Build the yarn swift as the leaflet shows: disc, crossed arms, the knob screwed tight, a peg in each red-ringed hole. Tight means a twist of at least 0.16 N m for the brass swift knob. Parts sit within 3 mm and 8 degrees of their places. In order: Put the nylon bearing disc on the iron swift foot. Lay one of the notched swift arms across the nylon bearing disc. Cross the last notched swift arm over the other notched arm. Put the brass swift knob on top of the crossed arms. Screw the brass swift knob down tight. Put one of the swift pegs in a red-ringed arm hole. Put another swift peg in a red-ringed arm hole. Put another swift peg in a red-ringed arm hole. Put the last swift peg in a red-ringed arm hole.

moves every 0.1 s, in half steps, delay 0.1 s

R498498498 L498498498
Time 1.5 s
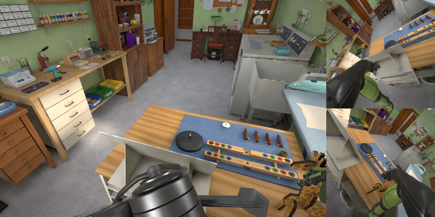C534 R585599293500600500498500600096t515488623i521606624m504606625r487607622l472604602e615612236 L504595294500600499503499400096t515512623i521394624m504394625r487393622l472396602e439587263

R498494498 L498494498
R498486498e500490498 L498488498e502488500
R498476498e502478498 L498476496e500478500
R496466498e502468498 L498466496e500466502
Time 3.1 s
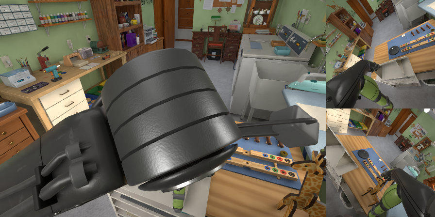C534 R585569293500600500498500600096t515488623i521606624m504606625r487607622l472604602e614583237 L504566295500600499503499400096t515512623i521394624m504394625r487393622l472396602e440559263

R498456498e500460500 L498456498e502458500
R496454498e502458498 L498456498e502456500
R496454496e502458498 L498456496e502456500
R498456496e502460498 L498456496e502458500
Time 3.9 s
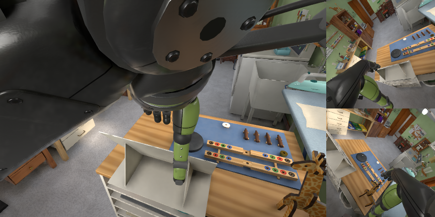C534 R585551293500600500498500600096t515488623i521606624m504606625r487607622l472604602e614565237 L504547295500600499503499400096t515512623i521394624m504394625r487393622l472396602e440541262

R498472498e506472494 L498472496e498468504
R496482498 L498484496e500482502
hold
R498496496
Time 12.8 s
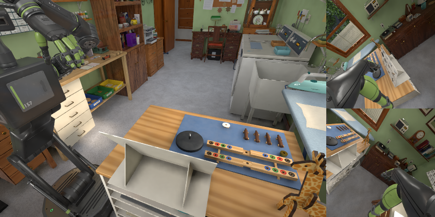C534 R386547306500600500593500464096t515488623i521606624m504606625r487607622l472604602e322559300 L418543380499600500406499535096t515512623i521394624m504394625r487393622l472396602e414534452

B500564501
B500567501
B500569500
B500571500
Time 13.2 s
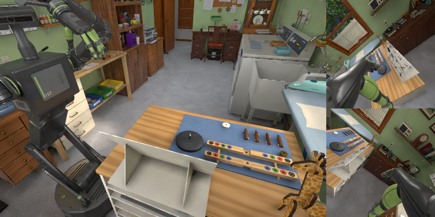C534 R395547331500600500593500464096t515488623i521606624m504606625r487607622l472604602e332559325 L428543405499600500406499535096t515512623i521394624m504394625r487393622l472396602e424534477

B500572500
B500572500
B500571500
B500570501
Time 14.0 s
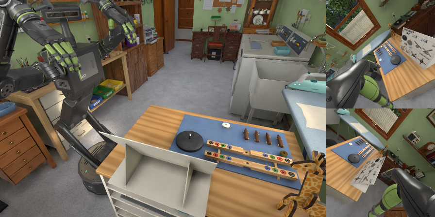C534 R417547387500600500593500464096t515488623i521606624m504606625r487607622l472604602e353559380 L450543461499600500406499535096t515512623i521394624m504394625r487393622l472396602e445534532

B500548500
B500543500
B500536500
B500528500
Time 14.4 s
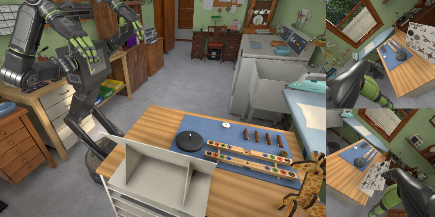C534 R425547407500600500593500464096t515488623i521606624m504606625r487607622l472604602e361559400 L457543481499600500406499535096t515512623i521394624m504394625r487393622l472396602e452534552

B500520500
B500513500
hold
hold
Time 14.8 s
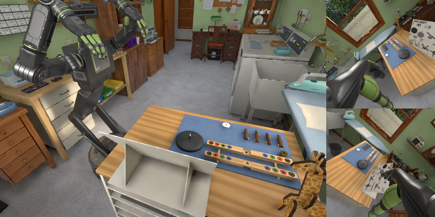C534 R428547416500600500593500464096t515488623i521606624m504606625r487607622l472604602e364559409 L461543490499600500406499535096t515512623i521394624m504394625r487393622l472396602e456534561

hold
B500501498
B500505494
B500510487
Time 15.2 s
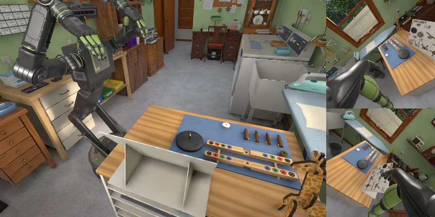C534 R427547415501600501593500464096t515488623i521606624m504606625r487607622l472604602e364559409 L460543488500600501406499535096t515512623i521394624m504394625r487393622l472396602e456534561

B500515480
B500521473
B501525466
B501529460
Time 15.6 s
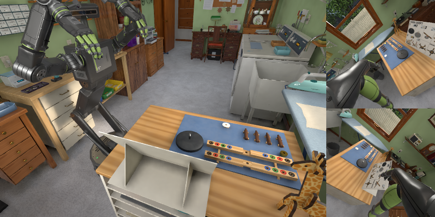C534 R423547418500600500591500459096t515488623i521606624m504606625r487607622l472604602e360559415 L460543490499600500409499540096t515512623i521394624m504394625r487393622l472396602e460534563

B501534454
B502539448
B503542442
B503546437
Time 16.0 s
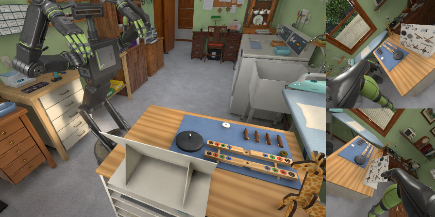C534 R412547424501600500585500447096t515488623i521606624m504606625r487607622l472604602e349559430 L458543490500600501415499552096t515512623i521394624m504394625r487393622l472396602e468534563

B503550433
B503553429
B503555425
B504557422
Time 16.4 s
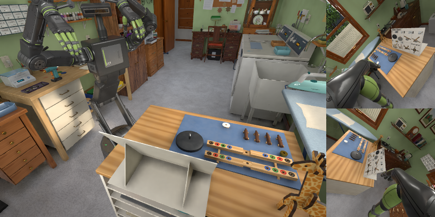C534 R398547436501600500573500431096t515488623i521606624m504606625r487607622l472604602e337559454 L456543493500600501427499568096t515512623i521394624m504394625r487393622l472396602e479534561

B505559419
B505561417
B505561416
B505562414
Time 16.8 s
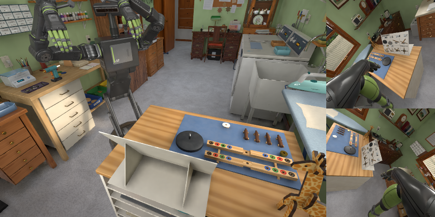C534 R384547454501600500554500416096t515488623i521606624m504606625r487607622l472604602e329559486 L453543495500600501445499584096t515512623i521394624m504394625r487393622l472396602e493534556

B505563414
B504563415
B504562415
B505561417
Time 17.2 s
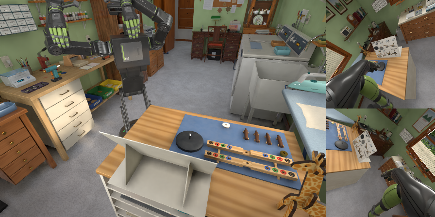C534 R374547477501600500531500405096t515488623i521606624m504606625r487607622l472604602e329559522 L452543498500600501468499595096t515512623i521394624m504394625r487393622l472396602e505534547

B505560419
B504558421
B504555424
B504553427
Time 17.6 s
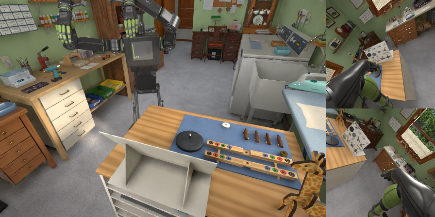C534 R371547499500600500507500400096t515488623i521606624m504606625r487607622l472604602e338559554 L451543502500600501492499600096t515512623i521394624m504394625r487393622l472396602e514534536

B503550431
B502547436
B502543442
B502539447
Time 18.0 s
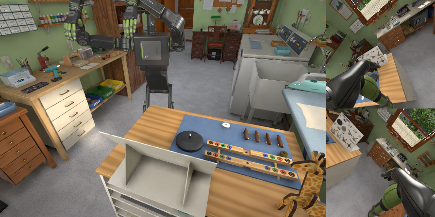C534 R372547519500600500486500401096t515488623i521606624m504606625r487607622l472604602e351559579 L451543504500600501513499599096t515512623i521394624m504394625r487393622l472396602e520534525

B502534453
B501530459
B501526465
B501521471
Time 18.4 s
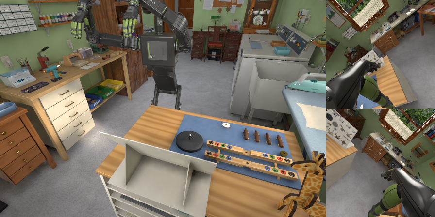C534 R375547531500600500474500404096t515488623i521606624m504606625r487607622l472604602e363559595 L452543506500600501526499597096t515512623i521394624m504394625r487393622l472396602e522534517

B500516478
B500511485
B500506492
B501505496
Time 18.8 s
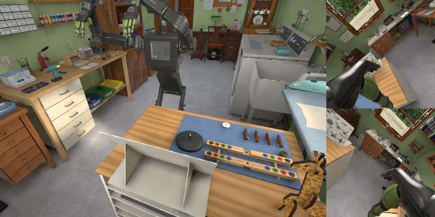C534 R377547538500600500466500406096t515488623i521606624m504606625r487607622l472604602e370559602 L452543507500600501534499594096t515512623i521394624m504394625r487393622l472396602e523534513

B501511496
B502522491
B504535485
B506546481
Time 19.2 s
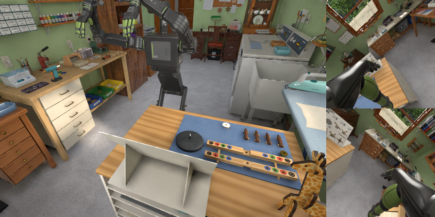C534 R379547539501600499464500407096t515488623i521606624m504606625r487607622l472604602e374559602 L452543507501600500535499594096t515512623i521394624m504394625r487393622l472396602e527534510

B507555478
B508560475
B508564473
B509565472
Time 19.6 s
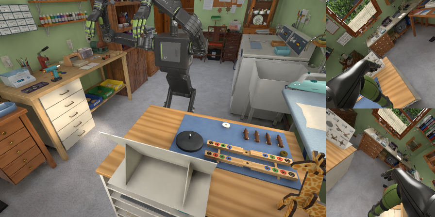C534 R398546535500600500458500409096t515488623i521606624m504606625r487607622l472604602e394559599 L469543498500600501541499591096t515512623i521394624m504394625r487393622l472396602e541534498

B509563473
B508560475
B506555477
B506547480
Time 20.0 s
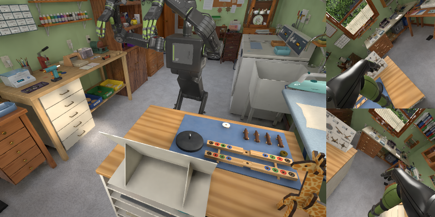C534 R413547532500600499452500412096t515488623i521606624m504606625r487607622l472604602e418559595 L482543490500600501548499588096t515512623i521394624m504394625r487393622l472396602e556534482

B505537485
B503525490
B501513494
hold
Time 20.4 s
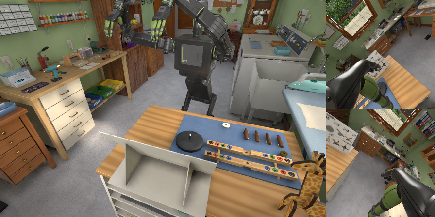C534 R428546527500600500447500415096t515488623i521606624m504606625r487607622l472604602e433559592 L495543481500600501553499585096t515512623i521394624m504394625r487393622l472396602e565534472

hold
hold
hold
hold
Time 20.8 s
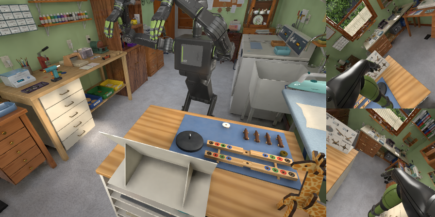C534 R427547529500600499446500416096t515488623i521606624m504606625r487607622l472604602e434559592 L493543482501600500553499585096t515512623i521394624m504394625r487393622l472396602e565534472

hold
hold
hold
R502498504 L502498504
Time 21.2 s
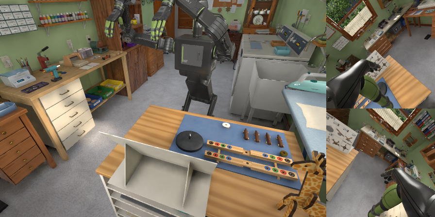C534 R428547527500600500447500415096t515488623i521606624m504606625r487607622l472604602e434559591 L494543481500600501553499585096t515512623i521394624m504394625r487393622l472396602e565534471

hold
Li501500500r500511501l500502501
Li502500500m501500500r500542494l502524507
Li502500500m502500500r502563467l506554496
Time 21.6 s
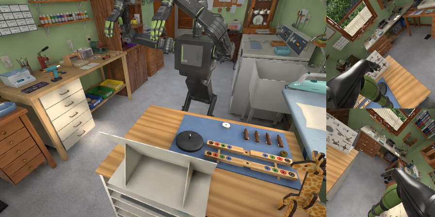C534 R428547528500600499446500416096t515488623i521606624m504606625r487607622l472604602e434559591 L494543481500600500553499585096t515512623i521394624m504394625r488396622l472396603e566534471

Lr503549448l507560468
L502498502r502521458l505536455
Ll501510466
Ll500499485
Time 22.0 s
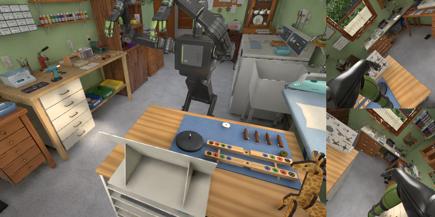C534 R428547528500600500447500416096t515488623i521606624m504606625r487607622l472604602e434559591 L494543481500600501553499585096t515512623i523394624m506394625r490461574l479462576e565534471

Lt500499500i500501500m500501500r500499495
R504504500 L512504498t500488501i500515501m500512500r500499496l501499497
R502516502 L522512493e524496487
R502530504e501514532 L534522489t500486501i501512500m500512500l500500499e545490480
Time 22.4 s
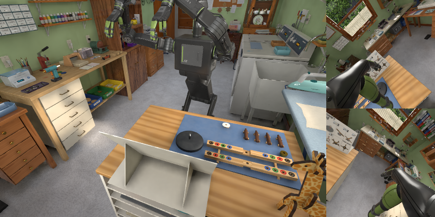C534 R428547528500600500447500416096t515488623i521606624m504606625r487607622l472604602e434559591 L494543481500600500553499585095t515508624i523400625m506398625r490460567l479461560e566535471

R502542504e501520542 L545530484t500495500m500505500e559490474
R502554506 L557542480t500494500i500503500m500505500e573494469
R498568504 L567550474t500498500m500501500e589492471
R498574504 L571556470t500493500i500504500m500503500r500500499l501500499e595496477
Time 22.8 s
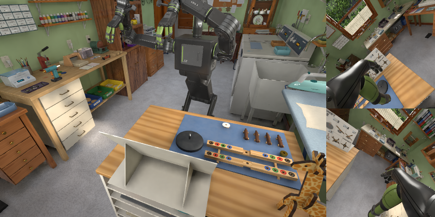C534 R427556528500600500446500416096t515488623i521606624m504606625r487607622l472604602e434564599 L503550478500600500553500585071t515496624i524412625m506409625r490460566l478461560e579533465

R500574504 L571556472t500499500i500501500m501500500r501500500l501500500e587510475
R500574506 L571556474t500495500i500502500m500503500r500500499
R498574506 L571556472t500502500i500498500m500502500r500500501
R498574506 L571558470
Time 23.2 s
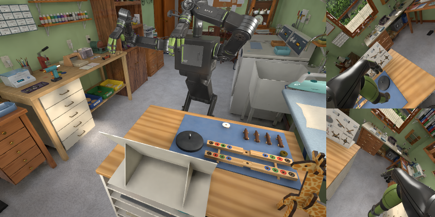C534 R427573529500600500447500415096t515488623i521606624m504606625r487607622l472604602e435571609 L518563472500600500553500585064t515492624i524414625m506411625r491460566l479461559e598535459

R498576506 L573556469
R498576506 L571556472
R500574506 L571556474
R500574506 L571556474
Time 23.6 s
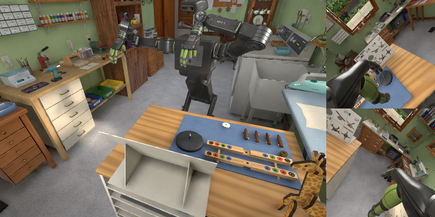C534 R426590530500600500447500415096t515488623i521606624m504606625r487607622l472604602e439576619 L532576465500600500553500585066t515494624i524413625m506413625r490460567l479461560e614545454

R498574508 L573558473e586548505
R498574508 L575558471
R498574506 L573556471
R498574506 L571556472
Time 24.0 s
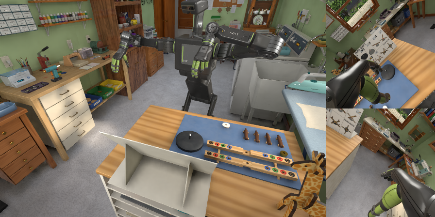C534 R425606531500600500447500415096t515488623i521606624m504606625r487607622l472604602e443577626 L547588459500600500553500585066t515494624i524413625m506413625r490460567l479461560e632556455

R498574506 L571556472
R498574506 L571556472
R498576504 L571556472
R498576504 L571556472
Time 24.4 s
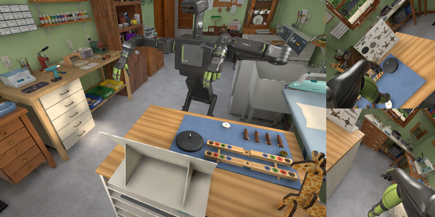C534 R424623532500600500447500415096t515488623i521606624m504606625r487607622l472604602e445577629 L562601453500600501553499585066t515494624i524413625m506413625r490460567l479461560e650568463

R496576506 L573558471
R496574506 L569560474
R498574506 L563564478
R498574506 L555572480
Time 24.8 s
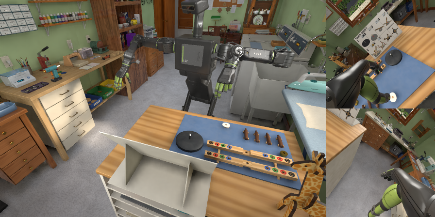C534 R423640533500600500447500415096t515488623i521606624m504606625r487607622l472604602e445577629 L577614447500600501553499585066t515494624i524413625m506413625r490460567l479461560e666577477

R496574506 L547576482
R496568506 L540572487
R498558504 L532562489
R498544502 L524548491
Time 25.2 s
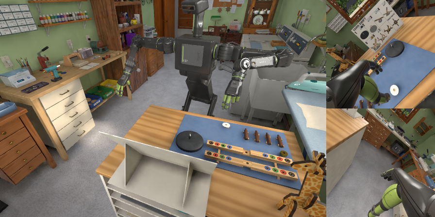C534 R422655535500600500447500415096t515488623i521606624m504606625r487607622l472604602e443579626 L588630443500600501553499585066t515494624i524413625m506413625r490460567l479461560e673579489

R498532504 L518534493
R500516502 L510518498498502500500
R500506500 L504506500
L500500500500500500500
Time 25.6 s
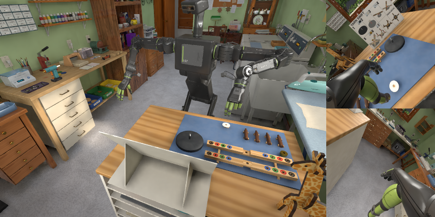C534 R422663535500600500447500415096t515488623i521606624m504606625r487607622l472604602e442580624 L591637442500600501553499585066t515494624i524413625m506413625r490460567l479461560e675579492

L500498500
hold
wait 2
R500496500 L500496500
hold
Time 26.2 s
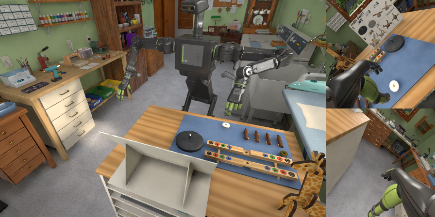C534 R422663535500600500447500416096t515488623i521606624m504606625r487607622l472604602e442580624 L592638442500600500554500584066t515494624i524413625m506413625r490460567l479461560e675579492

hold
L500500500t500499500i500502500m500501500
L500506500t500497500m500502500r500500499
L502514500t500488500i500506500m500506499r500500498l500500498
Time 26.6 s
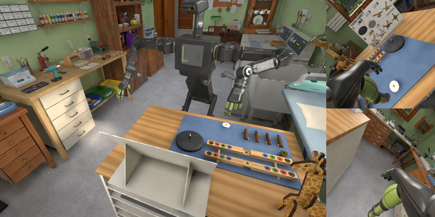C534 R422663535500600499446500416096t515488623i521606624m504606625r487607622l472604602e442580624 L591638441500600500554500584065t515493624i524414625m506413625r490460567l479461560e675579491

L502524500t500497500i500502500m500502500r500500499l499500500
L500532498t501489499i499507500m500506499r500500498l500500499
L500542498t500503500i500499500m500499500r500500501l500500501
L500546498t500504500i500499500m500499500
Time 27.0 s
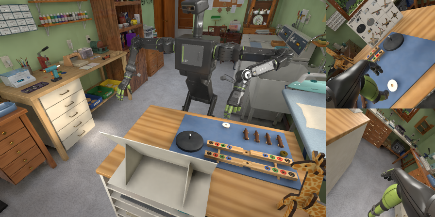C534 R422663535500600499446500416096t515488623i521606624m504606625r487607622l472604602e442580624 L591643441500600500554500584049t516484624i523419625m506419625r490460565l479461559e674579490

L502550498
L502548498
L500542498
L500534500
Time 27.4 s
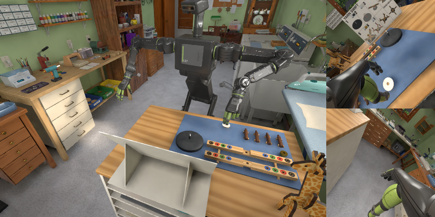C534 R422663535500600500446500416096t515488623i521606624m504606625r487607622l472604602e442580624 L591654441500600500554499584057t515489624i524417625m506417625r490460566l478461559e673579487

R500498502 L500526500
L502516500
L502508500
hold
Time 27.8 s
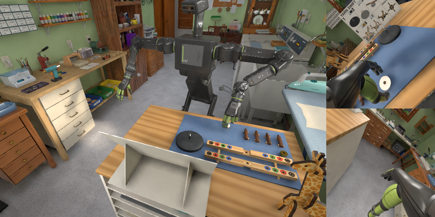C534 R422663535500600500446500416096t515488623i521606624m504606625r487607622l472604602e442580624 L592659440500600500554499584057t515489624i524417625m506417625r490460566l478461559e671580484

hold
hold
L500502500
L500506500
L500510500
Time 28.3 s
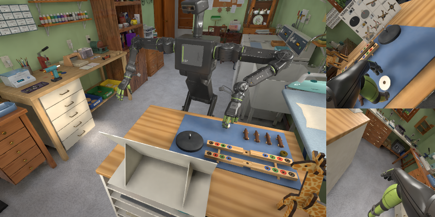C534 R422663535500600500446500416096t515488623i521606624m504606625r487607622l472604602e442580624 L591660440500600500554500584057t515489624i524417625m506417625r490460566l478461559e671580484

L500510500
L500510500
L500508500
hold
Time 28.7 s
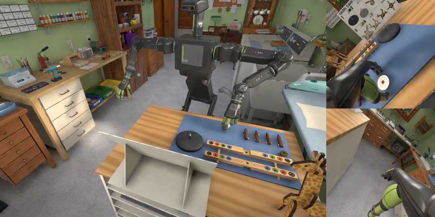C534 R422663535500600500446500416096t515488623i521606624m504606625r487607622l472604602e442580624 L591662440501600500554499584057t515489624i524417625m506417625r490460566l478461559e670580483

L500500500500498502500
hold
L502498502500500500500
hold
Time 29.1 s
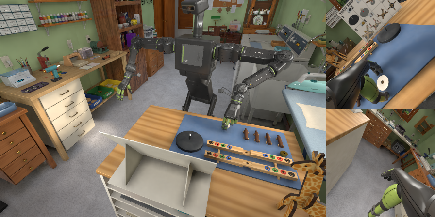C534 R422663535500600500446500416096t515488623i521606624m504606625r487607622l472604602e442580624 L591663440500600500553500585057t515489624i524417625m506417625r490460566l478461559e670580483

hold
Lt500495500i500505500m500505500
hold
Lt500495500i500505500m500505500
Lt500496500i500505500m500504500
